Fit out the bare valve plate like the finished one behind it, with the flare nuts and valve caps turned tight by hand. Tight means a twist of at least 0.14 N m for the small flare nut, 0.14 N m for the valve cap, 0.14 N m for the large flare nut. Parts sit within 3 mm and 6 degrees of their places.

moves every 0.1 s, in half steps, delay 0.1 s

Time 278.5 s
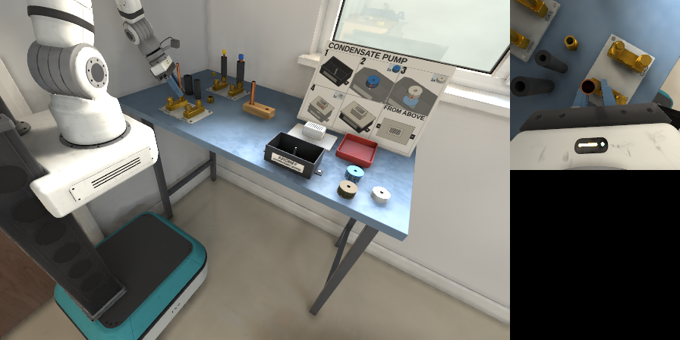C540 R437598465548587503505501400021e404462425

R497504499500506500500
R497502499500506500500
R497502499500500500500
R497502502500494500500
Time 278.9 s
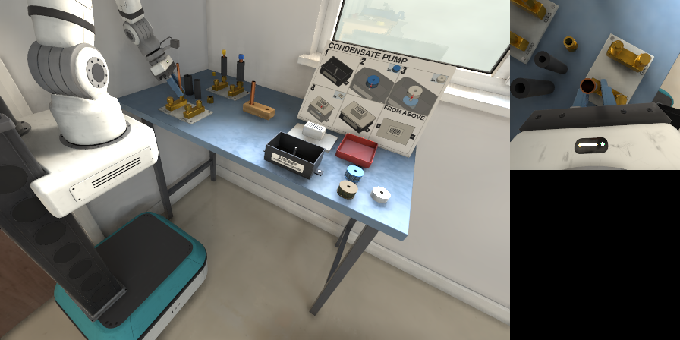C540 R437598465549587502502501400021e404462425

hold
hold
R498502501501504502500
R498502501501506502500
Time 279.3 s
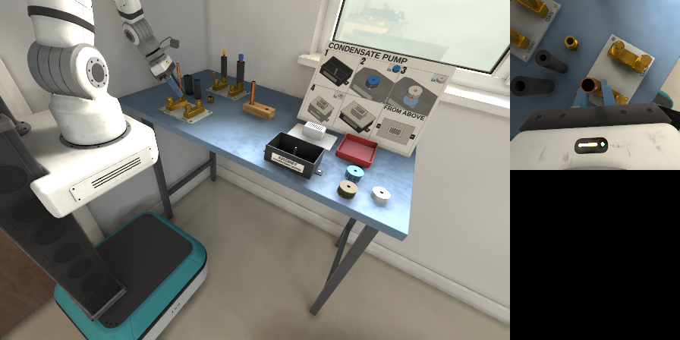C540 R437598465549587503503501400021e404462425

R497502502
R497502502500496500500
R498502501501492502500
R498502501501496502500
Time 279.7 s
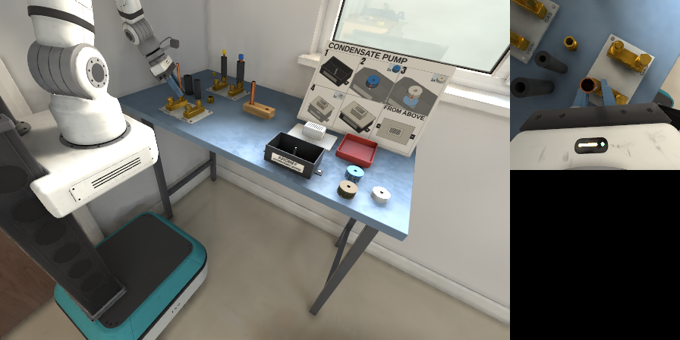C540 R437598465549587503504502400021e404462425

R497502502499504503500
R498502501498508501500
R498502501500504500500
R498502501500496500500
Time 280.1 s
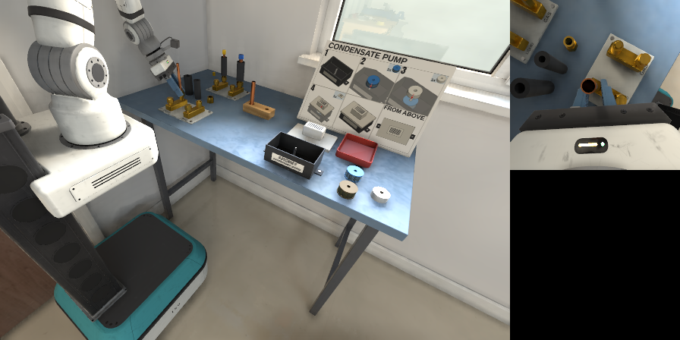C540 R437598465549587501501501400021e404463426

R498502501501492502500
hold
R497502502501502502500
R497504499500506500500
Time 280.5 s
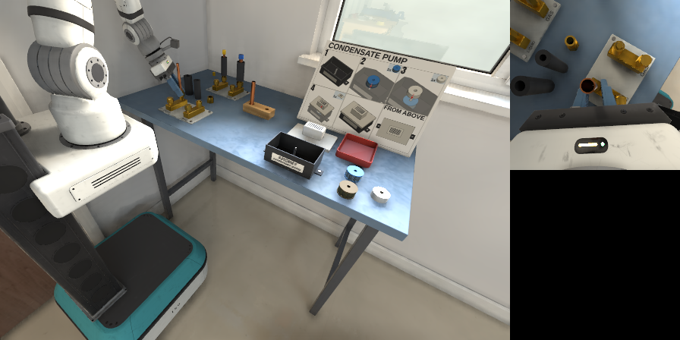C540 R437598465549587503504501400021e404462425

R498502501
R497502502501498502500
R497502504501494502500
hold
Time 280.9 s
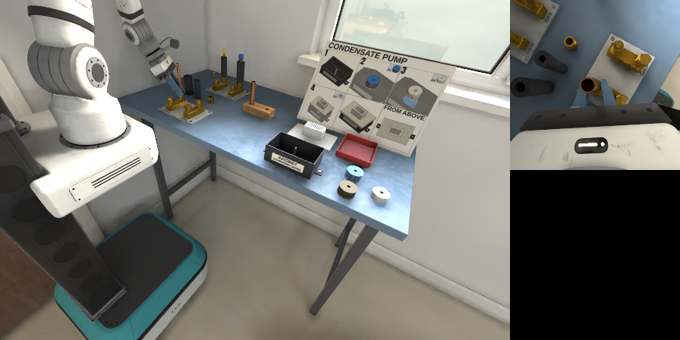C540 R437598465549587503504501400021e404462425

R498502501499500503500
R499502503501506502500
hold
R499502503500500500500
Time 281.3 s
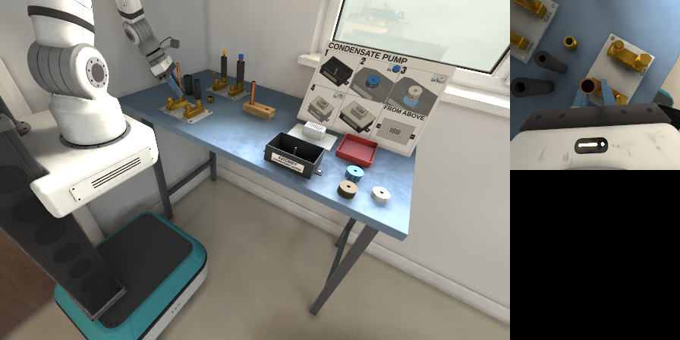C540 R437598465549587502502501400021e404463426

R500502504500494500500
R501502502500492500500
R501502502501498502500
R501502502501506502500
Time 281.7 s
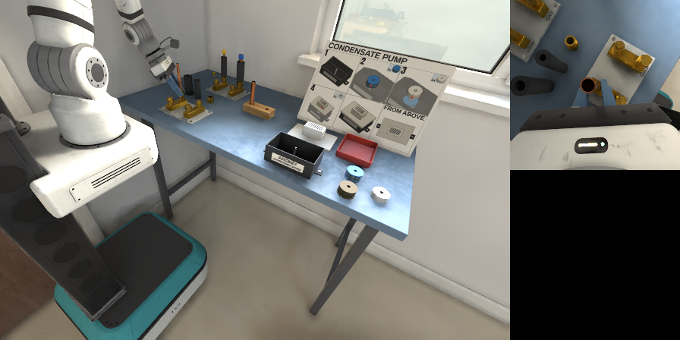C540 R437598465549587503505501400021e404462425

R500502500500508500500
R502502499500502500500
R500502500500494500500
R498502501500492500500
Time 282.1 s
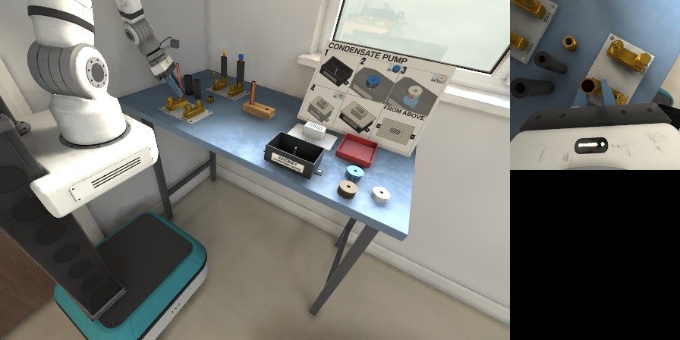C540 R437598465549587503503501400021e404462425

R498502501500496500500
R499504498500504500500
R498502501500508500500
R497502502
